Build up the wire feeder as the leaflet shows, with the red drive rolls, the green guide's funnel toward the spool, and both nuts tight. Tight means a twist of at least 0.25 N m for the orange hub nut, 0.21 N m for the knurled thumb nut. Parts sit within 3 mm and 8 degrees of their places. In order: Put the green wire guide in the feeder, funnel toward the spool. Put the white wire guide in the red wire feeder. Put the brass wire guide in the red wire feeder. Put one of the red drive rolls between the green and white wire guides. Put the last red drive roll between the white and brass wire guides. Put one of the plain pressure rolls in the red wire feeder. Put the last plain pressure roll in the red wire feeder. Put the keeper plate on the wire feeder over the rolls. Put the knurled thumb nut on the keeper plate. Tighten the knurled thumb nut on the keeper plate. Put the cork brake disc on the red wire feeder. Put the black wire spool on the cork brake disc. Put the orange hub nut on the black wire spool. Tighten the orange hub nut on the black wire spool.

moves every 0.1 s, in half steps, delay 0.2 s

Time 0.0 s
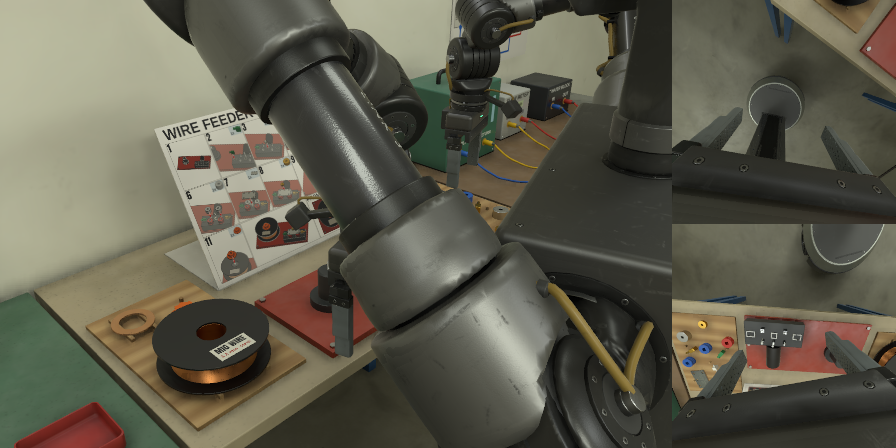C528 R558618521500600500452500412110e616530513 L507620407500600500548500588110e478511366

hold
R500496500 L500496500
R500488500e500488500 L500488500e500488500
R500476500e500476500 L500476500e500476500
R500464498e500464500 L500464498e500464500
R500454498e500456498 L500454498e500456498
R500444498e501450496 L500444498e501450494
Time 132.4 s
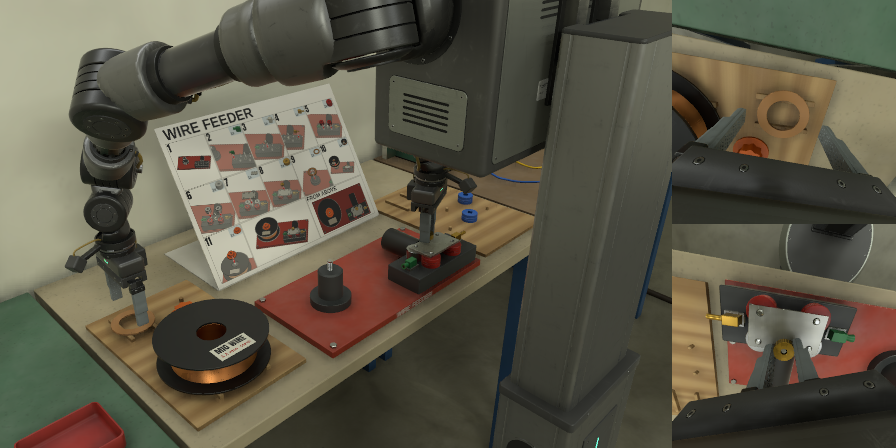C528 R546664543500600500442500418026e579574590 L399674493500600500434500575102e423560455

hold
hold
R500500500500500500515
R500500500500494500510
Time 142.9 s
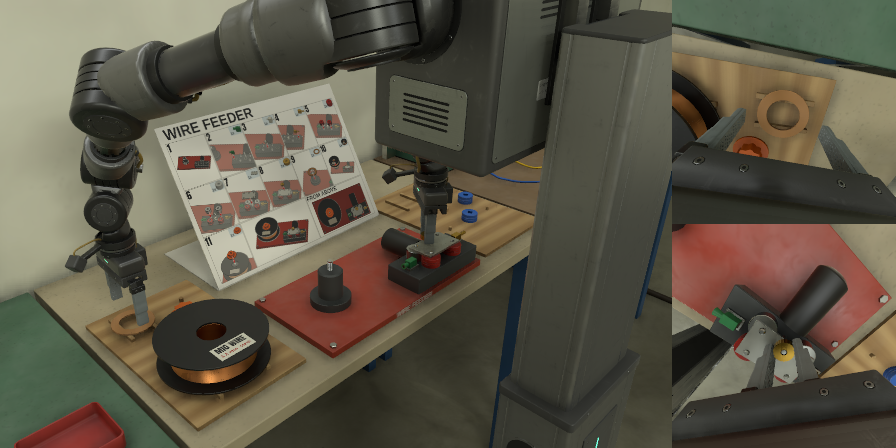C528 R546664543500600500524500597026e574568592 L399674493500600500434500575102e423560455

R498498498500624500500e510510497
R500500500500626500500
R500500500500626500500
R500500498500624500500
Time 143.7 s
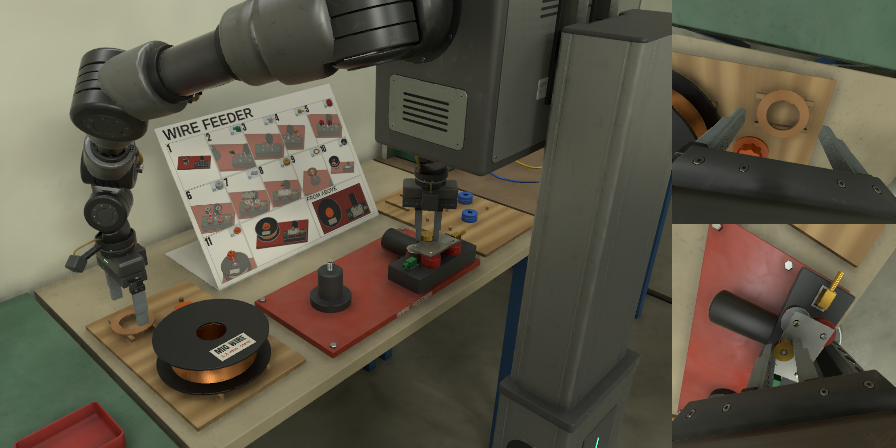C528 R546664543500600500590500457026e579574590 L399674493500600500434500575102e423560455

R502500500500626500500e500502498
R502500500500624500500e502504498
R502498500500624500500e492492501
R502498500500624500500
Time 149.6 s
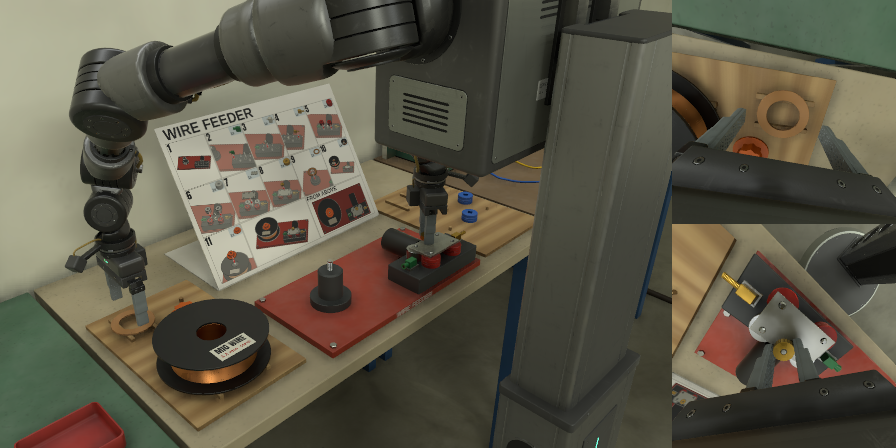C528 R546665543500600500513500401027e580575590 L399674493500600500434500575102e423560455

R500498500500566500500
hold
hold
hold
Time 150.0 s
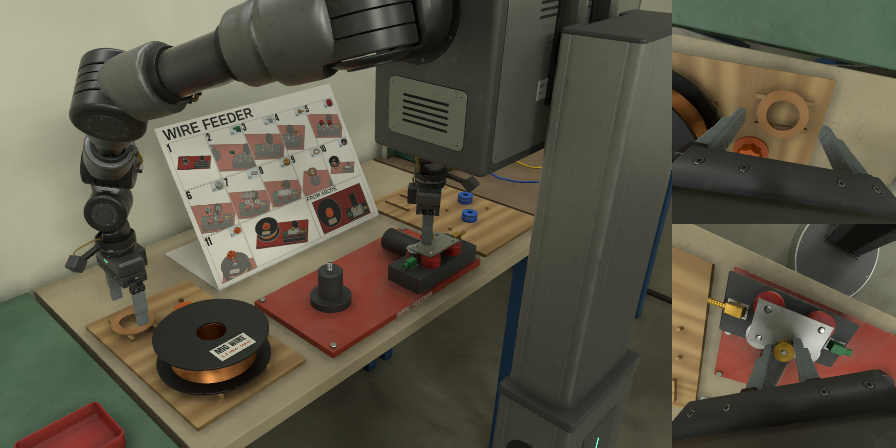C528 R546665543500600500476500403027e579574590 L399674493500600500434500575102e423560455

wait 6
R500498498
hold
hold
R500498498500502500515
R500498498500502500509
hold
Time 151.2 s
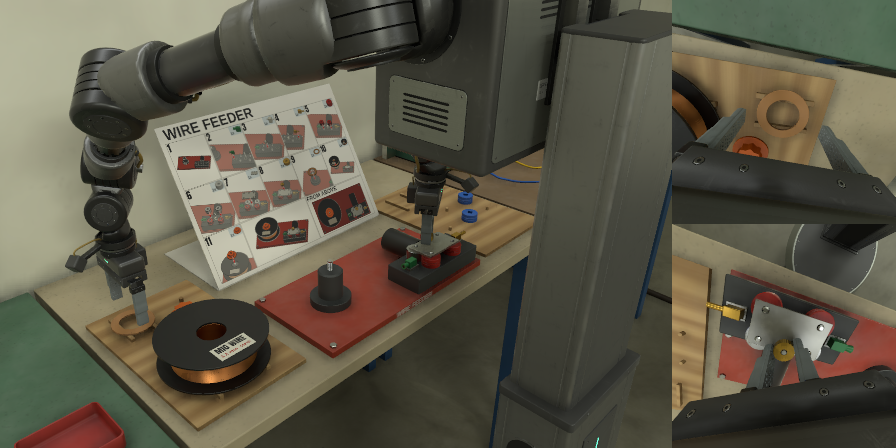C528 R546665543500600500475500403031e579574590 L399674493500600500434500575102e423560455

hold
hold
hold
hold
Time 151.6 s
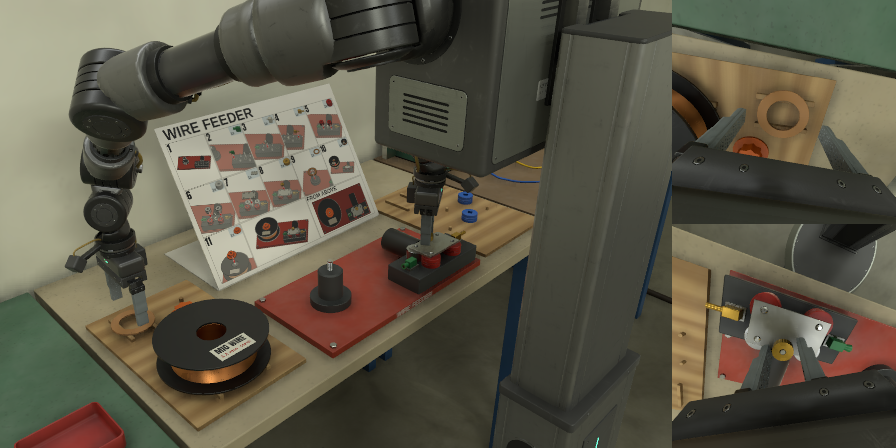C528 R546664543500600500474500403036e579574590 L399674493500600500434500575102e423560455

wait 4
R502500500
hold
hold
R500500500
hold
L500500500500496500500
L500500498500492500500
L500502498500484500500
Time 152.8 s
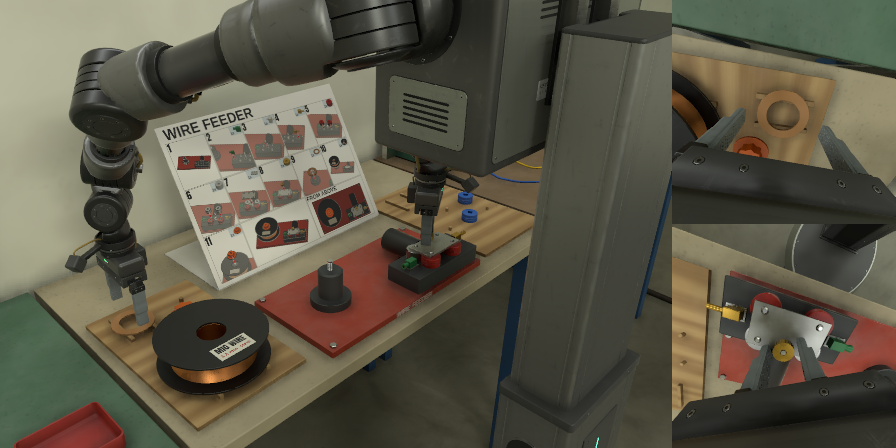C528 R546664543500600500474500403036e579574590 L399674493500600500433500575102e423560455

L500502498500476500500
L500500498500466500500
L500498500500454500500
L502500500500442500500
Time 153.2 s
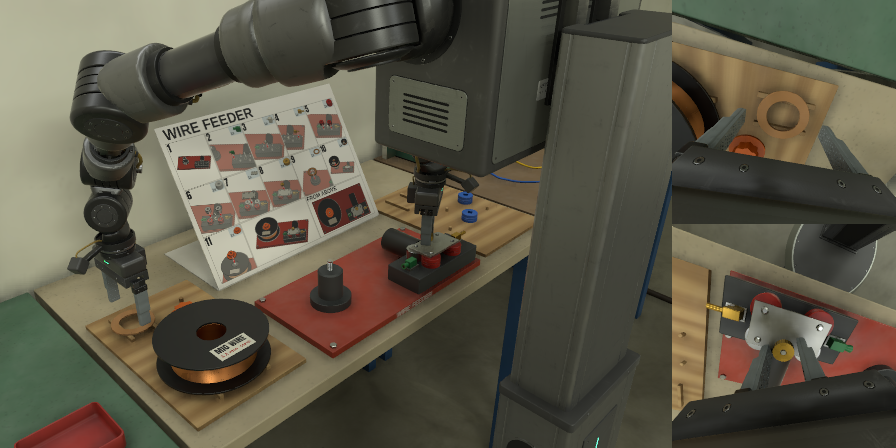C528 R546664543500600500474500403036e579574590 L399674493500600500424500566102e423561454

L502502500500432500500
L500500498500424500500
L500500500500418500500
L500500500500418500500
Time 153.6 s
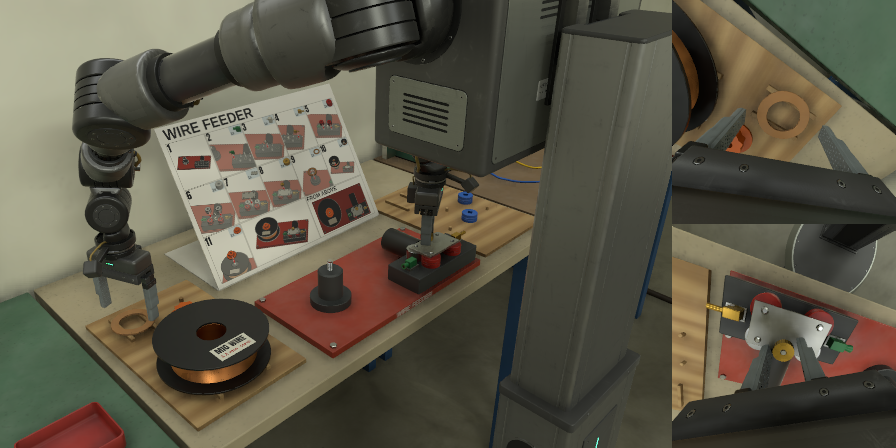C528 R546664543500600500474500403036e579574590 L399674493500600500402500520102e423564453

L500500500500420500500
L500500498500428500500
L500502500500436500500
L500502500500446500500
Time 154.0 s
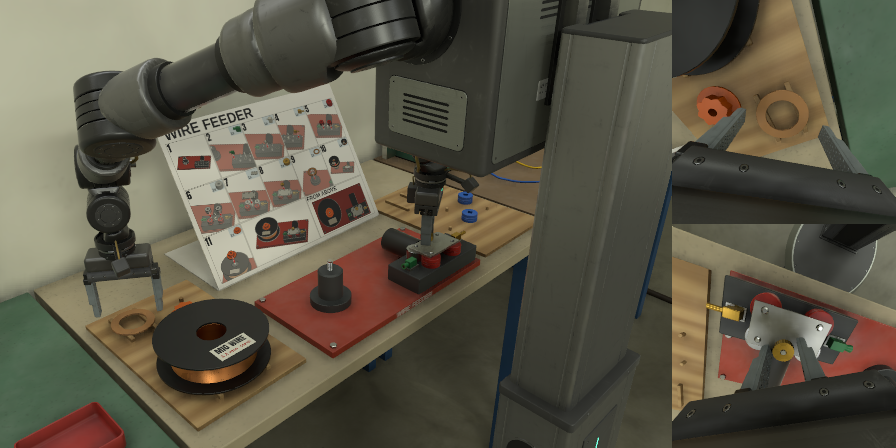C528 R546664543500600500474500403036e579574590 L399674493500600500404500471102e424567451

L502502500500458500500
L500504500500470500500
L500508502500480500500
L502510502500490500500
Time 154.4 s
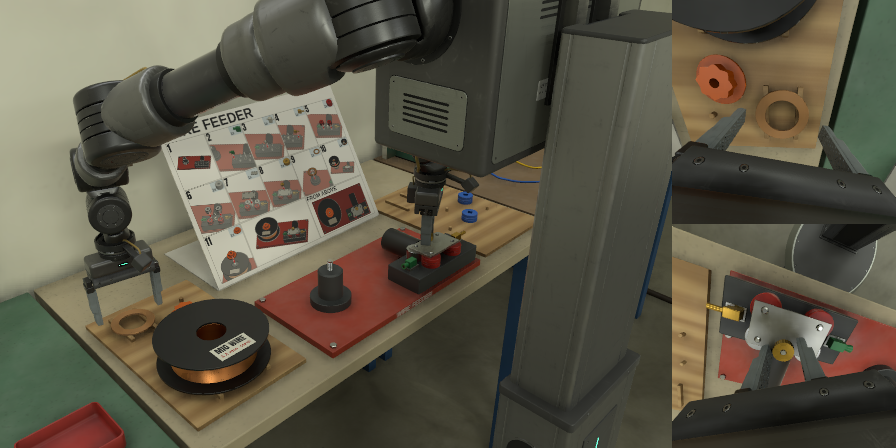C528 R546664543500600500474500403036e579574590 L399675492500600500422500437102e425569450

hold
hold
hold
hold
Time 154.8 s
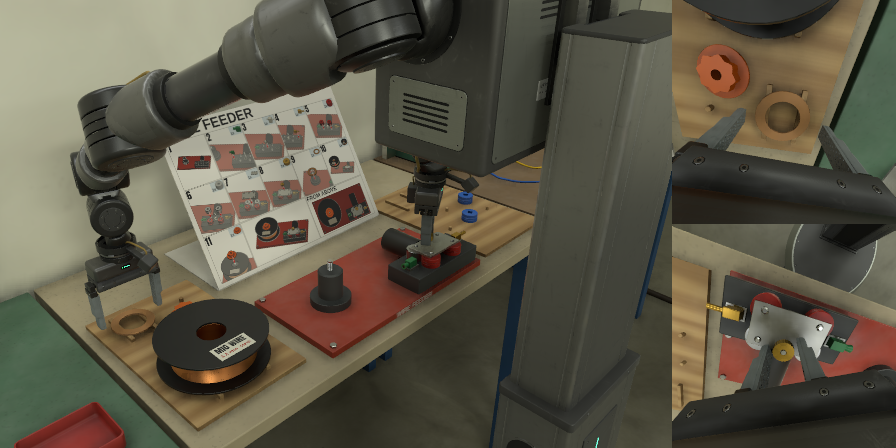C528 R546664543500600500474500403036e579574590 L399676493500600500425500434102e426570451

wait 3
R500490500 L500508502
R500476500e487478508 L501518504
R500456500e470454514 L502524502
R500444500e458436518 L500522502500500500460
R500450500e465444513 L500514498500500502460
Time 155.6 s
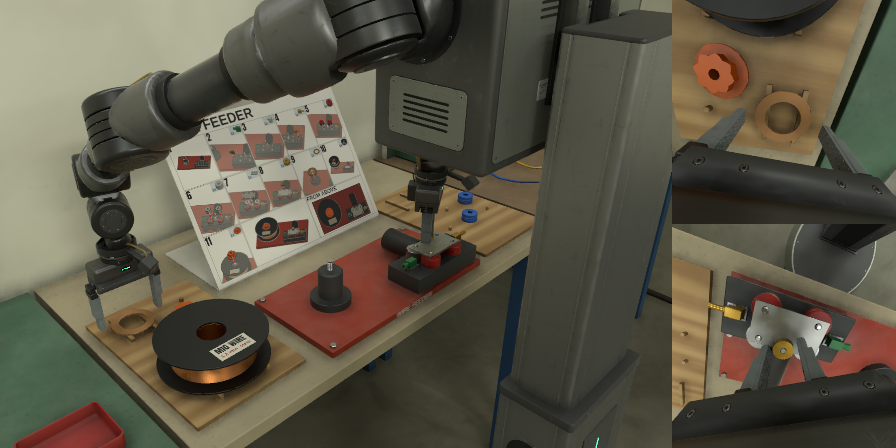C528 R546660543500600500474500403036e576570592 L399679493500600500425500434102e428572454

R500466500 L500506500500500502460
R502484500 L500500498500500500460
L502500500500500500460
L500500500500500500490
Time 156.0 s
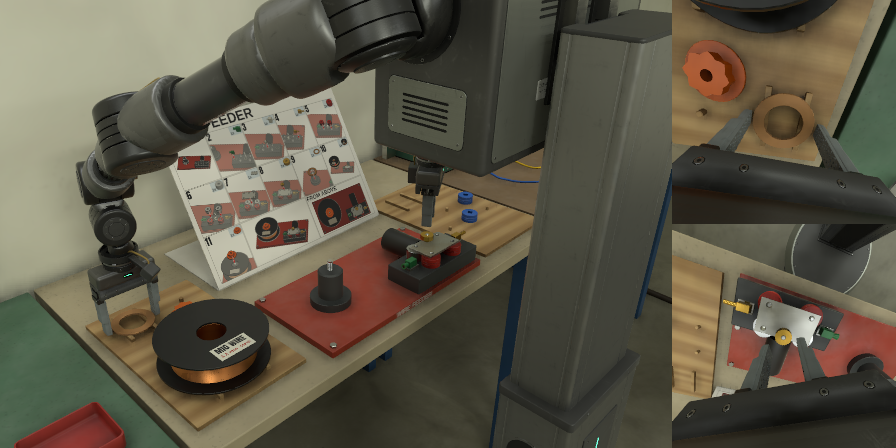C528 R546652543500600500474500403036e572562594 L399681493500600500425500434081e429573455

L498500500500500500490
L498500500500500500490
hold
hold
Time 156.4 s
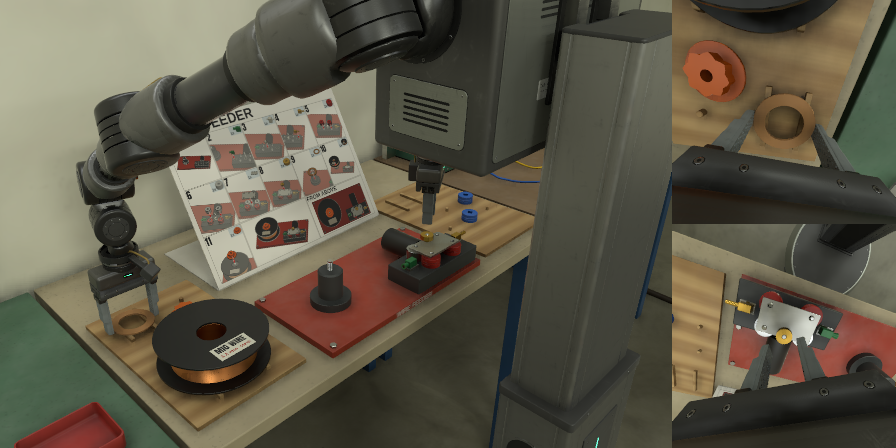C528 R546652543500600500474500403036e572562594 L399681493500600500425500434080e429573455

hold
L502490500
L504478499
L510460501
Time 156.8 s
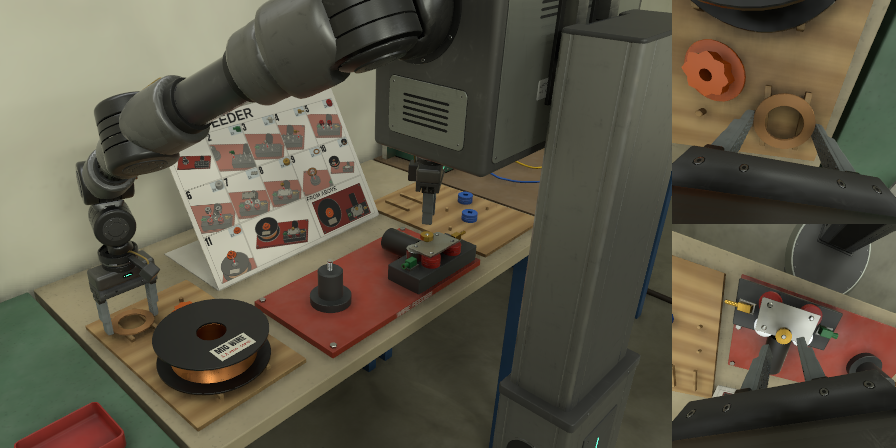C528 R546652543500600500474500403036e572562594 L399680493500600500425500434080e429573454

L525444503
L539424505
L556412508
L575420514
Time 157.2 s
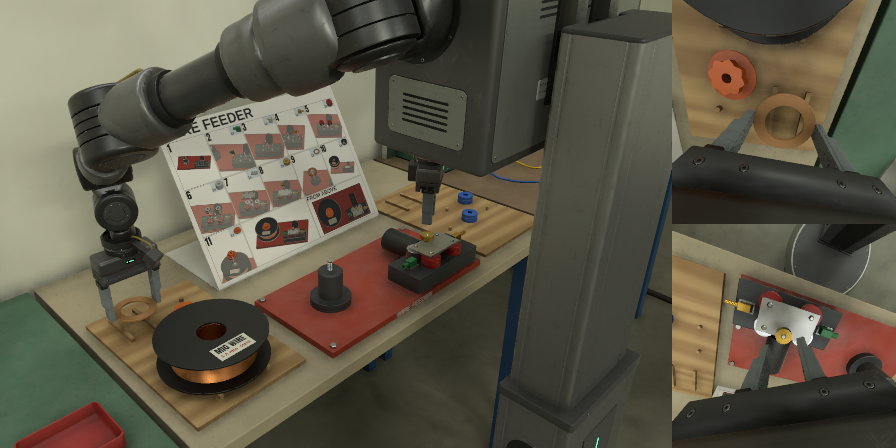C528 R546652543500600500474500403036e572562594 L405667494499600501425500434080e422566446

L594436519
L608458521498500498500
L620474522e506496525
L624488521e510494541
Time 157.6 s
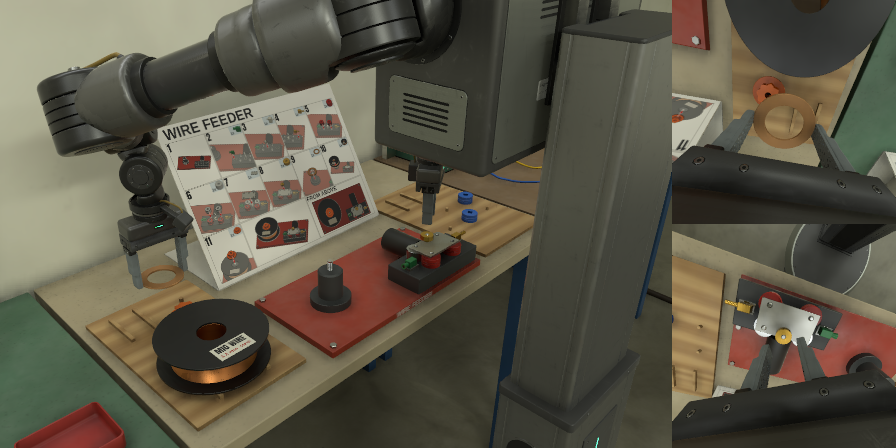C528 R546652543500600500474500403036e572562594 L421655497499600501425500434080e419561442

L624494519e515498550
L624498519e521496562
L624502521e528496575
L626502521e538498582
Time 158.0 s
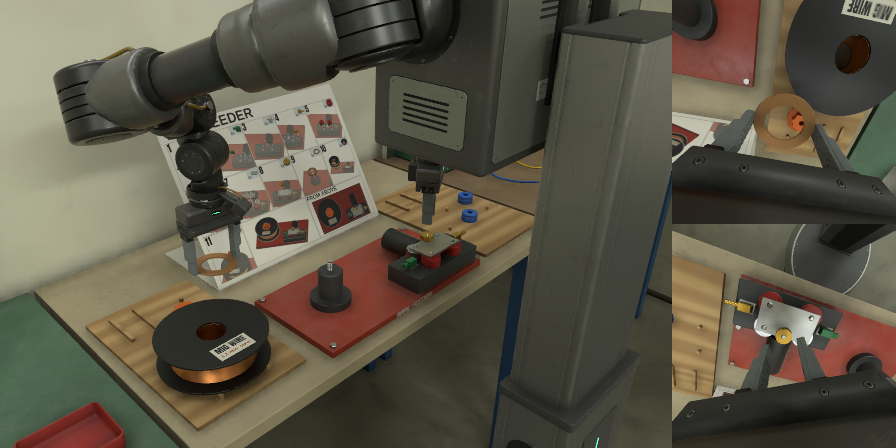C528 R546652543500600500474500403036e572562594 L447654502500600500425500434080e422560452

L628502519e546500586
L622500518e552500586
L614498519e556494587
L599496519e557492579
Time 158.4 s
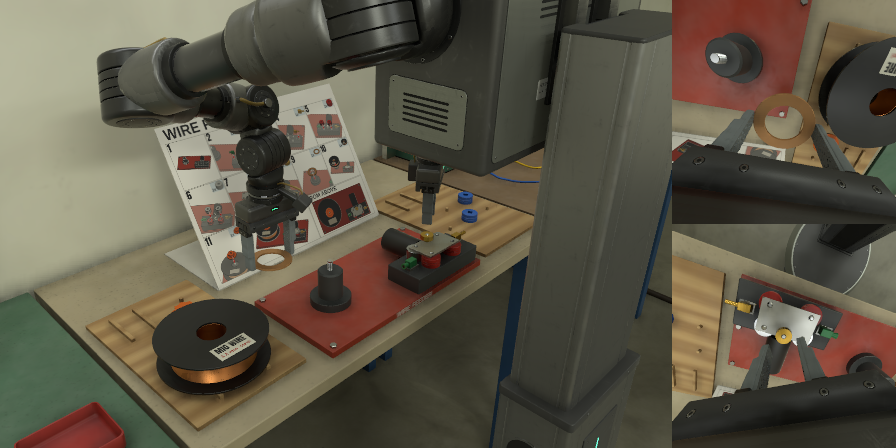C528 R546652543500600500474500403036e572562594 L472654506500600500425500434080e431560470

L585496515e553496563
L564500511e542504543
R500500498 L547504508
L529508506
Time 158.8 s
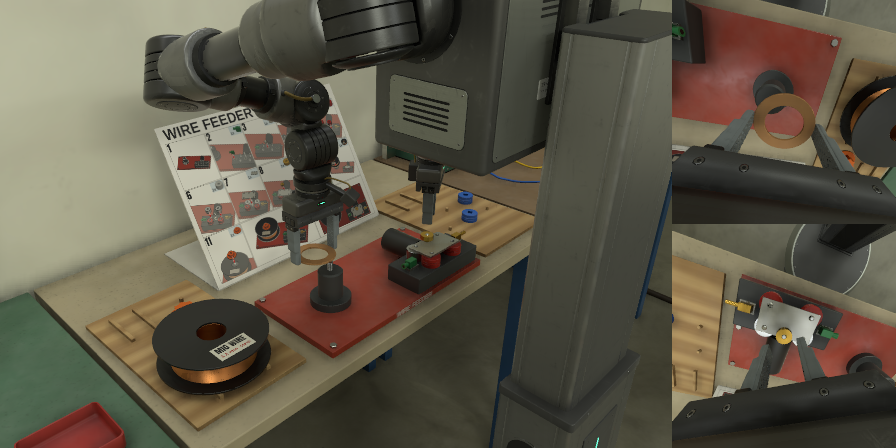C528 R546652543500600500474500403036e572562594 L490654509500600500425500434080e441560483

L516512502
L506510499
hold
L500500500
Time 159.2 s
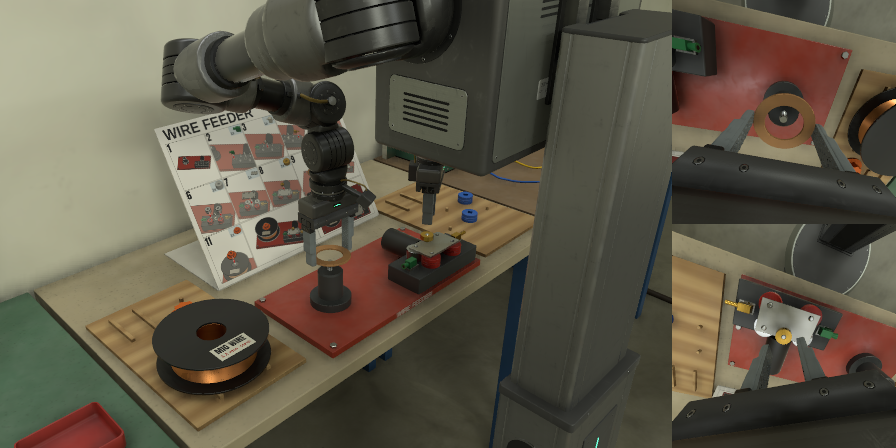C528 R546652543500600500474500403036e572562594 L494656510500600500425500434080e445562485

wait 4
L500502500504500501500
L500504502506500503500
L500508502505500503500
L500514500
L500526500
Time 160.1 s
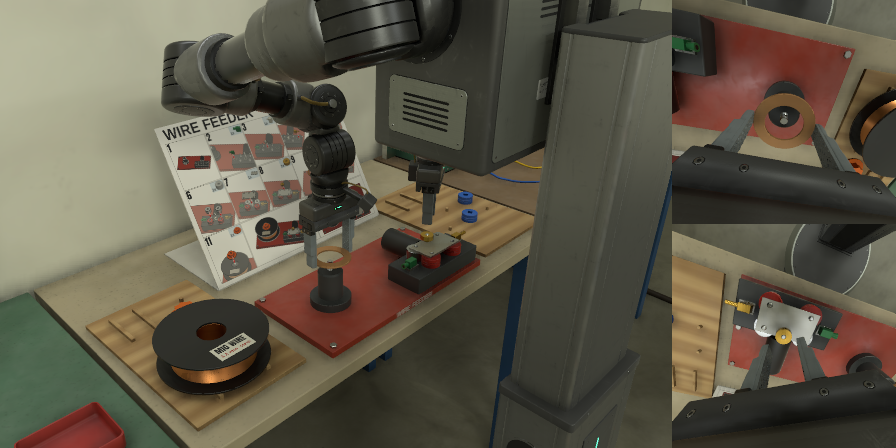C528 R546652543500600500474500403036e572562594 L494657510498600503425501434080e445563485

L500536500
L500542500
L500544500
L500544500
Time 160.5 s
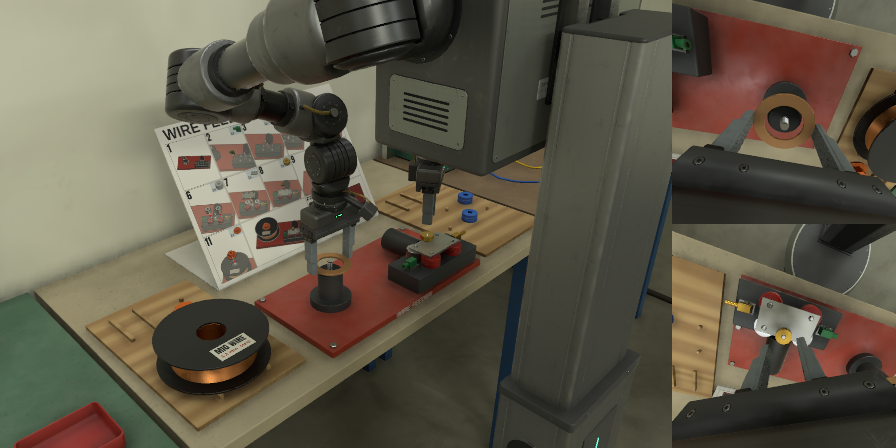C528 R546652543500600500474500403036e572562594 L494663510498600502425500434080e447567484

L500544500
L500544500
L502540498
L502530498
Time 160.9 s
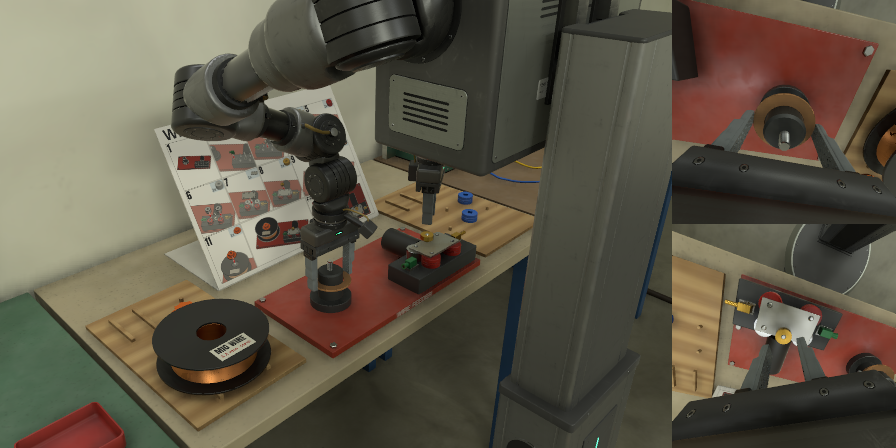C528 R546652543500600500474500403036e572562594 L494672510498600502425500434080e449573482

L502520498
hold
hold
hold
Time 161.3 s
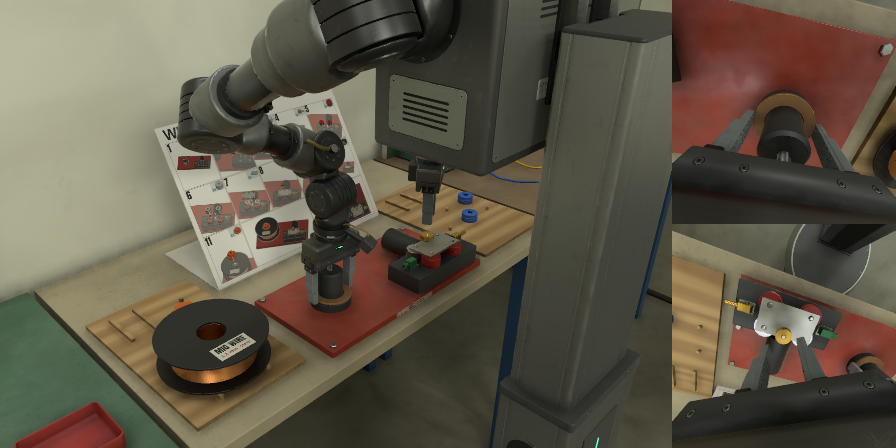C528 R546652543500600500474500403036e572562594 L494677510498600503425500434080e450576481

L500504500500500500515
hold
hold
hold
L500498500
